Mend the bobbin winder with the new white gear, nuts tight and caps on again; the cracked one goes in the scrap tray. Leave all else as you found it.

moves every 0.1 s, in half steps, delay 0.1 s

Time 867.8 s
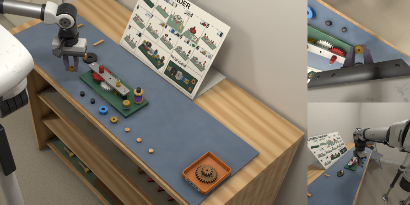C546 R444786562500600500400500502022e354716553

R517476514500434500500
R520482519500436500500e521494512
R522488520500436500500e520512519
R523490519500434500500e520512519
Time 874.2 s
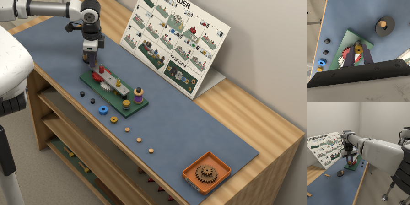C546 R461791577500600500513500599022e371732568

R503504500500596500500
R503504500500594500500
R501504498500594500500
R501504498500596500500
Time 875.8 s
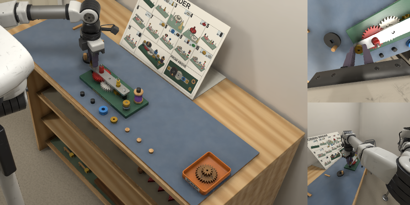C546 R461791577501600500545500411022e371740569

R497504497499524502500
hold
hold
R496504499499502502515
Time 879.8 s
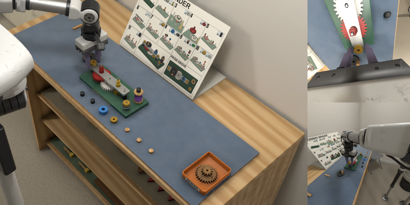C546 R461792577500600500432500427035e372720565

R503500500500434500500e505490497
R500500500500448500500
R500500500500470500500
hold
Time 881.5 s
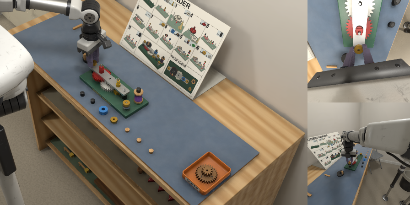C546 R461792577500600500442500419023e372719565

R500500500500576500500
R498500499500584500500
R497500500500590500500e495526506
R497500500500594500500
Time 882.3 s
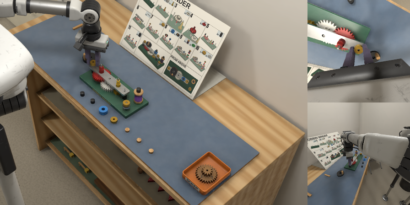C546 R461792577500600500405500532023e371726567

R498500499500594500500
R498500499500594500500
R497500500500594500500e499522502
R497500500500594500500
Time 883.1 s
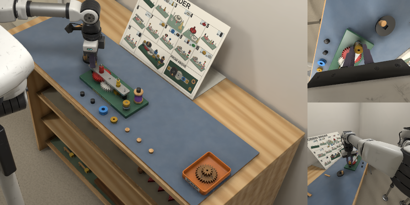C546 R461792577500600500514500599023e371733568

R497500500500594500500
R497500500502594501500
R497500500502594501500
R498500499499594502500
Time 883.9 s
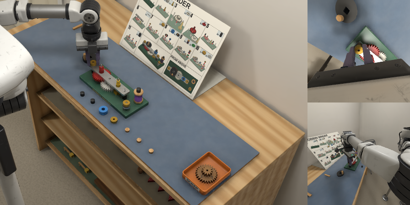C546 R461792577501600500600499505022e371738568

R498500499500594500500
R498500499502592501500
R498500499502584501500e502512501
R498500499500578500500
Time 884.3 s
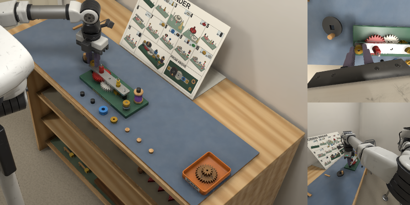C546 R461792577500600500581500441022e371740568

R497500500499568502500
R497500500499558502500
R497500500500548500500
R497500497500540500500
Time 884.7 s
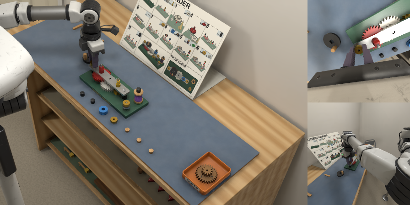C546 R461792577501600500545500411022e371742569

R497500497500524500500
hold
hold
R496500499499498502515
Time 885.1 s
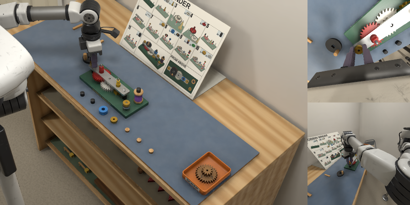C546 R461792577501600500531500405022e371742569

R496500499499498502513
hold
hold
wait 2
R500502500500496500500
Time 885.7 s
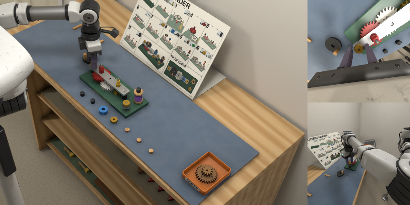C546 R461792577500600500531500405035e371742568

R500500500500476500500
R502500501500452500500
R502500501500432500500
R502500501500420500500
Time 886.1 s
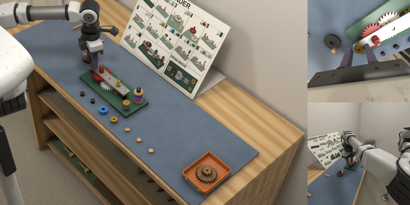C546 R461792577500600500548500412035e371742568

R500500500500410500500
R500500500500400500500e500496500
R500498500500394500500
R500498500500394500500
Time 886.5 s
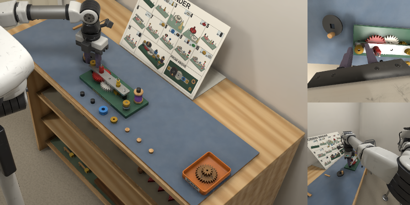C546 R461792577500600500591500459035e371740568

R500500500500394500500
R500500500500394500500
R500500500500394500500
R500500500500394500500
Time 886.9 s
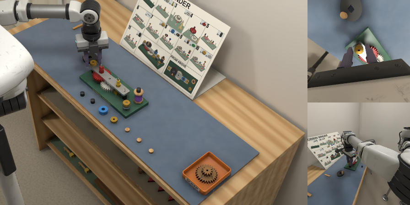C546 R461792577500600500594500535035e371737568

R500500500500392500500e498494499
R500500500500392500500
R500500500500394500500
R500500500500394500500
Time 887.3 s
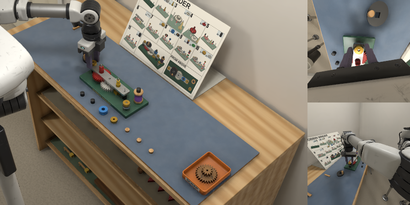C546 R461792577500600500541500591035e371735568

R500500500500394500500
R500500500500394500500
R500500500501394498500e497488497
R499500502501392498500
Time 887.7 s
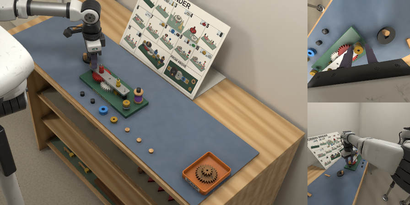C546 R461792577499600500465500594035e371731568

R500500500500392500500
R500500500500394500500
R500500500500394500500
R500498500500394500500
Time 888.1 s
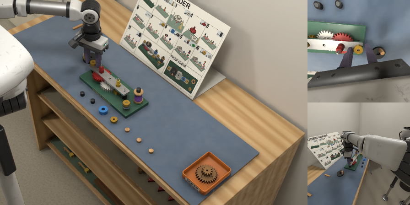C546 R461792577500600500409500541035e371728567

R500498500500394500500e503484497
R500500500500394500500
R500500500500396500500
R500500500500400500500
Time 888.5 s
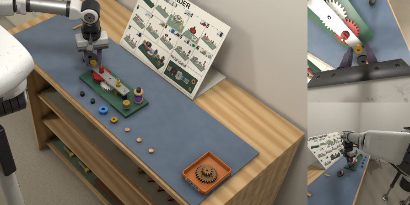C546 R461792577500600500407500465035e372724566

R500500500500410500500
R500500500500420500500
R501500498500434500500
R501500498500448500500e501494498
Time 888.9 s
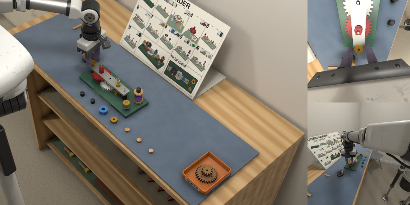C546 R461792577500600500449500414035e372719565

R500500500500470500500
hold
hold
R498500499500502500465
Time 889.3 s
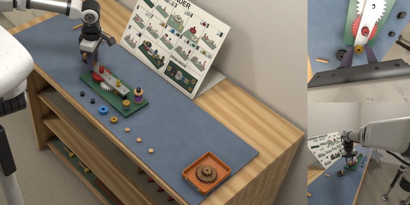C546 R461792577500600500472500404035e373718565

hold
R500500500500500500500
hold
hold
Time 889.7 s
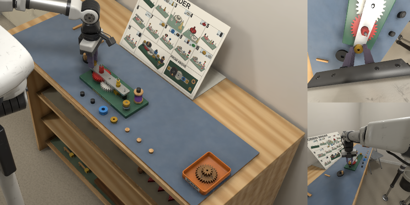C546 R461792577500600500471500404023e372718565

hold
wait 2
R500500500500514500500
R500500500500528500500
R501500498500540500500
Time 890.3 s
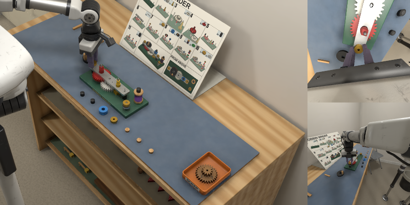C546 R461792577500600500465500406023e372718565

R501500498500548500500
R501500498500558500500
R501500498500568500500
R501500498500578500500
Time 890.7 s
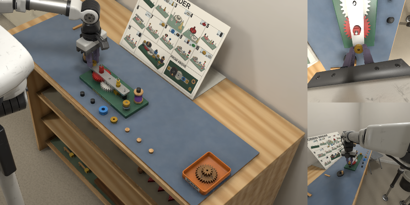C546 R461792577500600500433500426023e372720565

R501500498500586500500
R501500498500590500500
R500498497500594500500
R500498497500594500500
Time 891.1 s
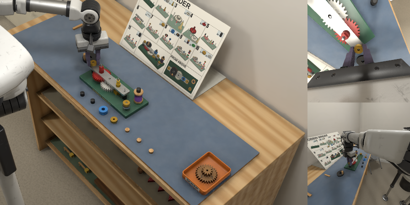C546 R461792577500600500402500480023e372724566

R500498497500594500500e498524506
R500500497499596502500
R498500499499596502500
R497500497499594502500
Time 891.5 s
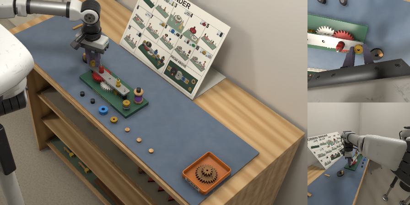C546 R461792577500600500412500548023e371728567

R497500497499594502500
R496500499499594502500
R496500499500594500500
R496500499500596500500e499520502
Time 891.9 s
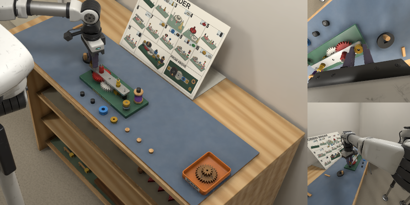C546 R461792577500600500462500593023e371731568

R496500499499596502500
R497500500500594503500
R499500502502594501500
R500500500500594500500
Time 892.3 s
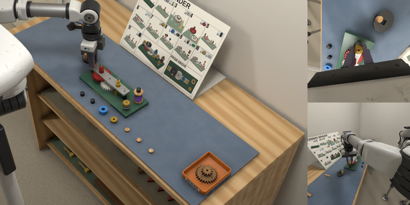C546 R461792577500600500531500595022e371734568

R500500500500594500500
R500500500500594500500
R500500500500594500500e502516501
R500500500500594500500
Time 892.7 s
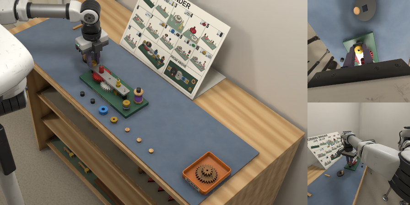C546 R461792577500600500584500554022e371736568

R500502500500594500500
R500502500500594500500
R500500500500594500500
R500500500500594500500
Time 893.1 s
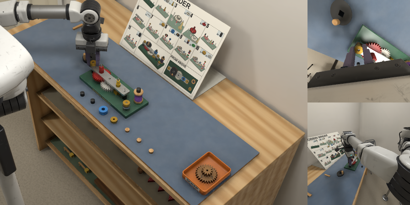C546 R461792577500600500599500487022e371739569

R500500500500592500500
R500500500500584500500
R500500500500576500500
R500498500500568500500
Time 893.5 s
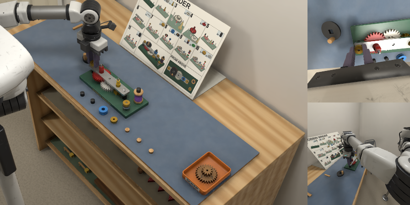C546 R461792577500600500572500430022e371741569

R500498500500560500500
R498498499500550500500
R497500500500538500500
R497500500500522500500
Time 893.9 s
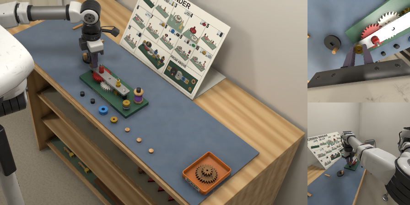C546 R461792577500600500537500407022e371741569

hold
hold
R497500500500500500514
R497500500500500500513
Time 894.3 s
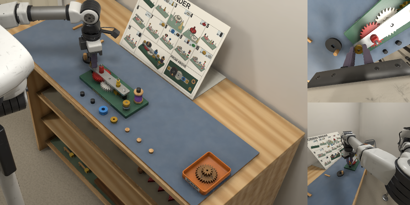C546 R461792577500600500531500405022e371742569

hold
hold
R500500500500494500500
R500500500500474500500
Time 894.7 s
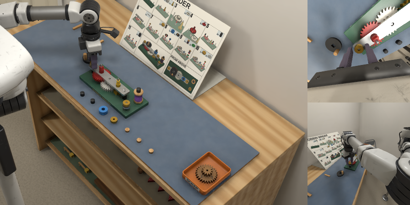C546 R461792577500600500531500405035e371742569

R500500500500452500500
R500500500500434500500e500502500
R500500500500420500500
R501502498500408500500
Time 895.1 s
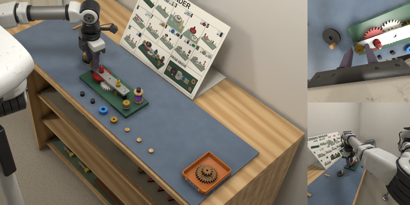C546 R461792577500600500565500424035e371741569

R501502498500400500500
R500500500500396500500
R499498502500394500500
R499500502500394500500e500494500
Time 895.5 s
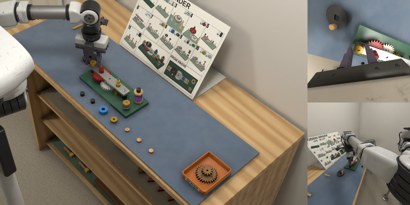C546 R461792577500600500599500487035e371739568

R499500502500394500500
R500502500500392500500
R500502500500392500500
R502500501501394498500
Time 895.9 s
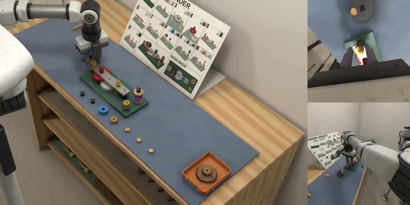C546 R461793577500600500579500561035e371737568

R499498502501394498500
R500498500500394500500
R501500498498394499500
R501502498500394500500
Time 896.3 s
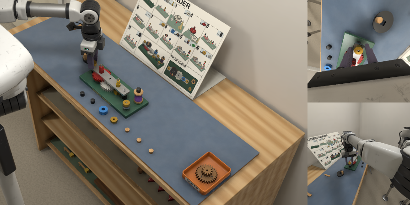C546 R461792577500600500513500599035e371734568

R500500500500392500500e501492498
R501498498500392500500
R500498500500394500500
R500500500500394500500
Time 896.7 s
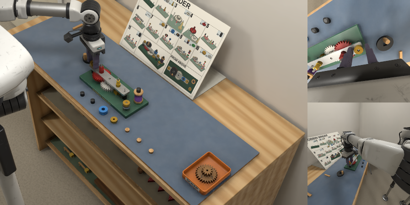C546 R461792577500600500439500579035e371732568

R500500500500394500500
R500500500500394500500
R500500500500394500500e500484497
R500500500500392500500
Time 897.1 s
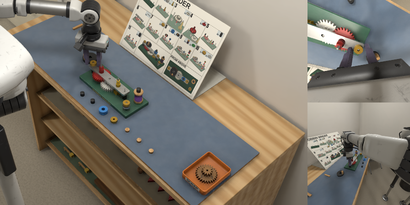C546 R461792577500600500401500513035e371727567

R500500500500394500500
R500500500500396500500
R500500500500400500500
R499500502500410500500e503484497
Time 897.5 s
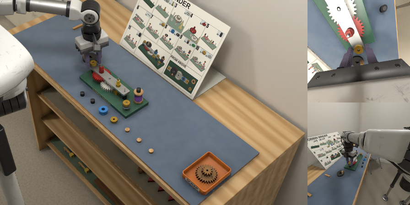C546 R461792577500600500420500440035e372723566

R500500500500422500500
R500500500500434500500
R500498500500448500500
R500498500500470500500
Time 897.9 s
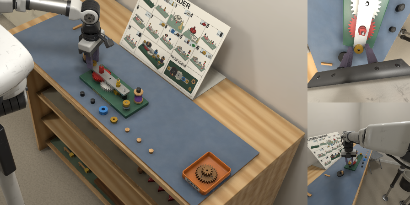C546 R461792577500600500463500407035e372720565

R500500500
hold
R500500500500500500465
hold
hold
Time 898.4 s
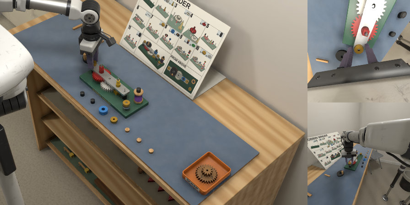C546 R461792577500600500472500404035e372718565

hold
hold
R502500501
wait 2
R502500501500514500500
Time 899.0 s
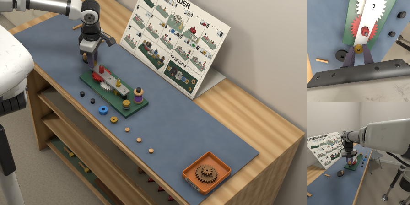C546 R461792577500600500472500404023e372719565

R502500501500528500500
R502500501500540500500
R502500501500550500500
R502500501500560500500e497520503
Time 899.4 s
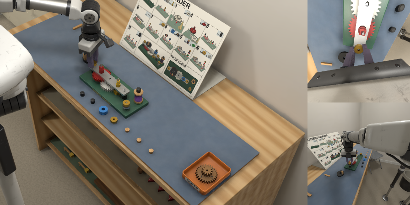C546 R461792577500600500455500411023e372719565

R502500501500568500500
R500500500500578500500
R500500500500586500500
R500500500500590500500
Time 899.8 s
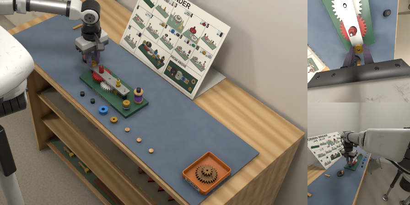C546 R461792577500600500418500442023e372723566

R500500500500592500500
R500500500500594500500
R500500500500594500500
R500500500500594500500
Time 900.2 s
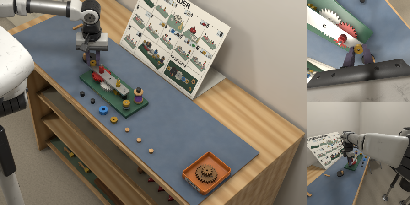C546 R461792577500600500400500506023e371727567

R500498500500594500500
R500498500500594500500
R500498500500594500500
R500498500500594500500
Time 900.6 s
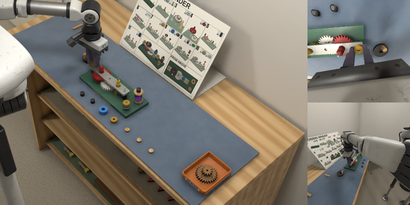C546 R461792577500600500427500568023e371730567

R500500500500594500500e499522504
R500500500500594500500
R499500502500594500500
R499500502500594500500
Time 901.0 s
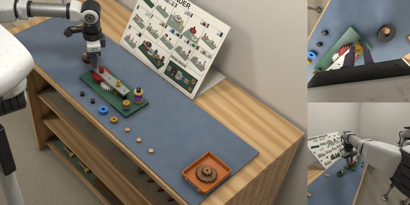C546 R461792577500600500488500599023e371734568

R499500502500594500500
R499502502500594500500
R499502502500594500500
R500502503500594500500
